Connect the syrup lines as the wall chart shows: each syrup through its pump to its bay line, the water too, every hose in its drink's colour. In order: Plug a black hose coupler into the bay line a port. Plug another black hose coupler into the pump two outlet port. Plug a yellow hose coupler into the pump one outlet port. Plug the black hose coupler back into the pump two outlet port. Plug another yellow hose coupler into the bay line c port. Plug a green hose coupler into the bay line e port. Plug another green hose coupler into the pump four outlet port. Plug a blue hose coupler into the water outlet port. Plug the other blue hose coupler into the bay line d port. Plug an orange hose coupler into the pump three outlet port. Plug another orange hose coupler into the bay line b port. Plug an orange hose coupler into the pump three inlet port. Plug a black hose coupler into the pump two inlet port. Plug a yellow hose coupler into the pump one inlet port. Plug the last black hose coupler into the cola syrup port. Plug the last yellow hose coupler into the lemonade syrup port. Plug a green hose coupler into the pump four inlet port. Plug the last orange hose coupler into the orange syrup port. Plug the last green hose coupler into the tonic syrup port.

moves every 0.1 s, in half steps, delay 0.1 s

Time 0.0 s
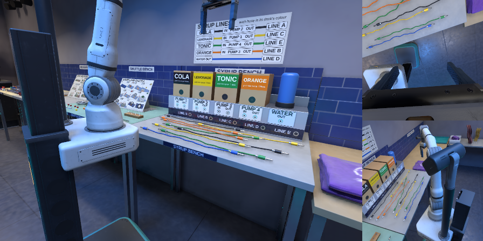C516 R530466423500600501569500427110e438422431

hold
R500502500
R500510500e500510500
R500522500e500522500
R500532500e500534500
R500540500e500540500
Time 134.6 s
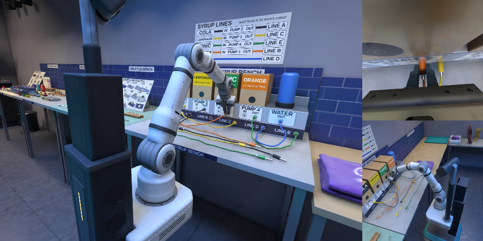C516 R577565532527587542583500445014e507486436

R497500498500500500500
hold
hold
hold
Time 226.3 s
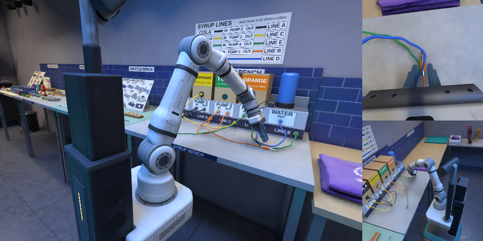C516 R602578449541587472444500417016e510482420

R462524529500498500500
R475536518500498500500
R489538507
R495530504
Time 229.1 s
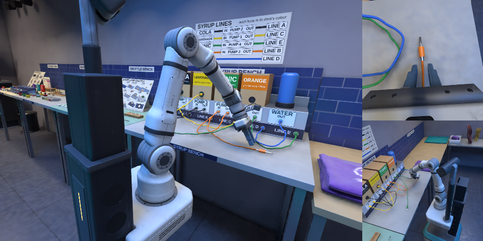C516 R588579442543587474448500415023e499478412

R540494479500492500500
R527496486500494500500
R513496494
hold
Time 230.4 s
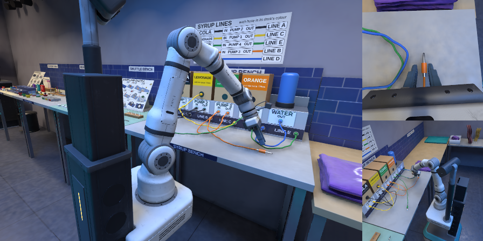C516 R596578438544587477452501412023e501478412

R502534497499508502500
R502538497499506502500
R501534498
R498524499
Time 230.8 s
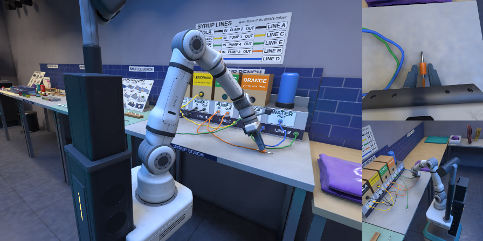C516 R596585437542587474448500414023e506480414

R498512499
R500504500
hold
R500500500500500500477
hold
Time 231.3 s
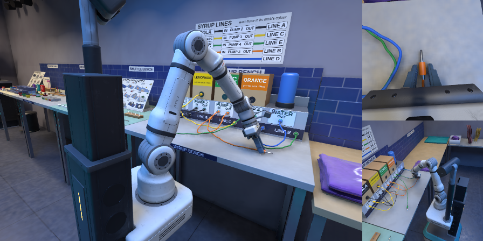C516 R596587437542587474448500414023e507480415

R500498500
hold
hold
R500500500
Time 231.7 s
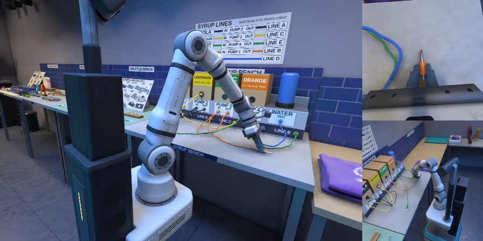C516 R596587437542587474448500414014e507480415

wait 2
R500482500
R500462500
R498436499
R499418502
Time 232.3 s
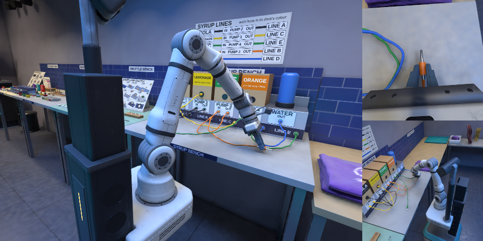C516 R596580437542587474448500414014e503479412

R502408517500490500500
R505414535500478500500
R507436548500468500500
R507458555500464500500
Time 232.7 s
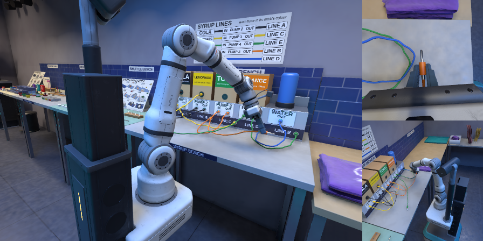C516 R597562443545587481461500408014e496477409

R508472558500462500500
R507474560500462500500
R505474559501462498500
R505474559501460498500
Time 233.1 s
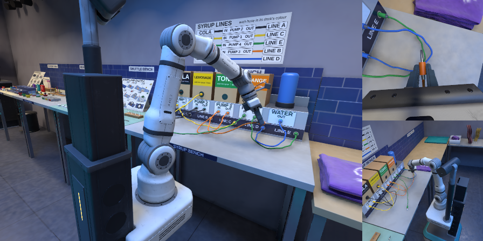C516 R598556456549587494488500401014e495477410

R505476559500460500500
R505476559502462501500
R505476559502462501500
R503474558500462500500
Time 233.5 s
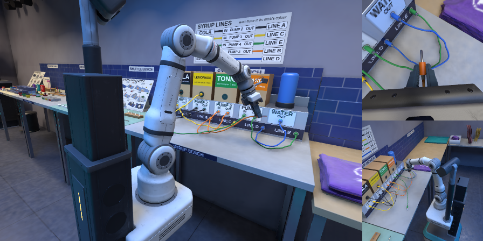C516 R599552467549587507514500401014e496477411

R503474558500462500500
R502474559500462500500
R503474558500462500500
R503476558500460500500
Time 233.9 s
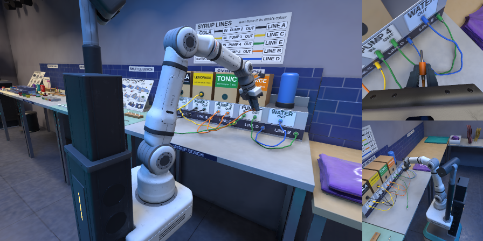C516 R599546481545587521544500410014e499478414

R503476558502460501500
R501476558502462501500
R501474558500462500500
R502474557501462498500
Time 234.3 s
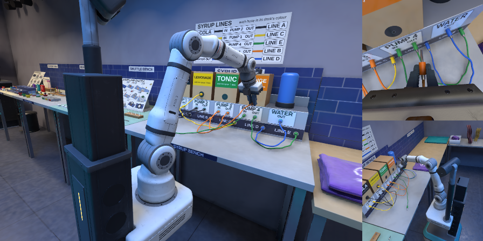C516 R600540494537587534568500426014e504480418

R502478552503464499500
R500484544502470501500
R501498531500480500500
R501512519500488500500
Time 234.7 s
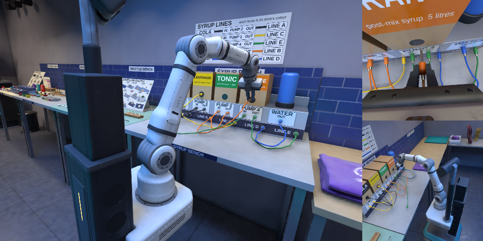C516 R600537503529587541582500443014e509482422

R499512509500494500500
hold
hold
hold
hold
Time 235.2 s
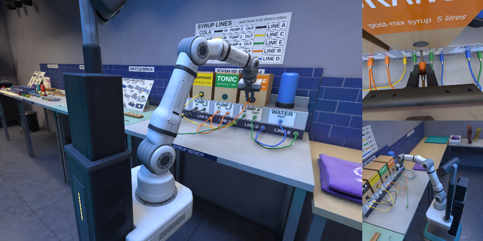C516 R600539504528586542584500445014e510483422

R507500509
R513500517
R516502523
R515500522
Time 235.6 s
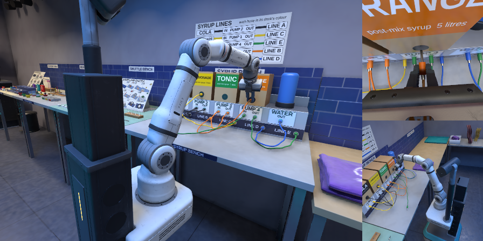C516 R602539507527587542583500445014e513484425

R515500525
R519500527
R521500528
R519500527
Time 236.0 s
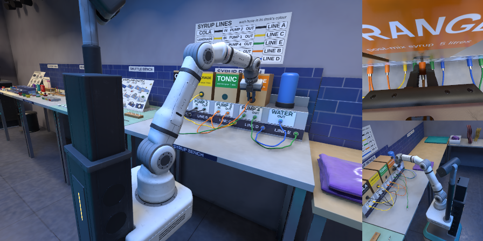C516 R605539512527587541584500445014e517487429

R516502521
hold
R502500501
R499500495
